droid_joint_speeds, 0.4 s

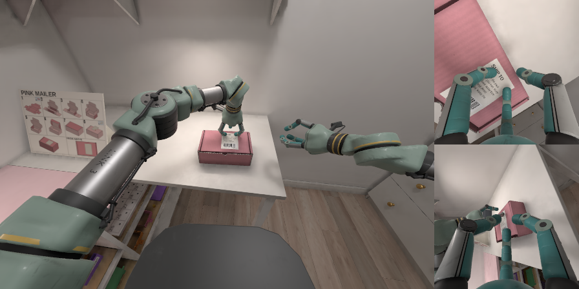R joints 95 73 -99 127 52 -34 -107, 550 -239 183, 77 48 -42, -47 -1 -88, 23, tips 0 -19 146, 17 10 146, -17 10 147. L joints 98 -4 -103 47 -116 89 27, 676 -36 100, 31 0 -95, 95 1 31, 40, tips 0 28 147, 25 -14 146, -25 -14 147. Torso joints 254. Base. Camera 108 2 517, 75 3 -67, 5 -100 0

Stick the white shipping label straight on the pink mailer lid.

[0.00, -0.01, 0.00, 0.00, -0.01, -0.01, 0.01, 0.84, 0.000, 0.000, 0.000, 0.000, 0.000, 0.000, 0.000, 0.000, 0.000, 0.01, 0.00, 0.00, 0.01, 0.00, 0.01, 0.00, 0.67, 0.000, 0.000, 0.000, 0.000, 0.000, 0.000, 0.000, -0.003, 0.000, 0.000, 0.000, 0.000, 0.000]
